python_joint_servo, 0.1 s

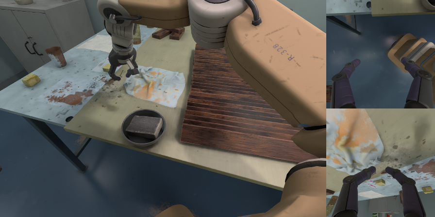R joints 119 -1 -119 48 -64 18 49, 628 -139 851, 42 4 -91, -9 100 0, 22, tips 0 -20 146, 0 19 147. L joints 136 37 -96 112 -84 31 -146, 388 213 928, 14 -15 -98, -71 -71 1, 100, tips 0 58 146, 0 -58 147. Torso joints 309. Camera 119 -38 1178, 61 -34 -72, -48 -88 0
right.servo_j([2.069, -0.012, -2.078, 0.836, -1.122, 0.321, 0.850])
right.gripper.move(0.022)
right.move_thumb(0.000, -0.020, 0.146)
right.move_index(0.000, 0.019, 0.147)
left.servo_j([2.381, 0.642, -1.671, 1.956, -1.465, 0.536, -2.555])
left.gripper.move(0.100)
left.move_thumb(0.000, 0.058, 0.146)
left.move_index(0.000, -0.058, 0.147)
torso.move(0.309)

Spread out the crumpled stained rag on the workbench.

right.servo_j([2.043, -0.047, -2.096, 0.763, -1.127, 0.326, 0.879])
right.move_thumb(0.000, -0.019, 0.146)
left.move_thumb(0.000, 0.059, 0.146)
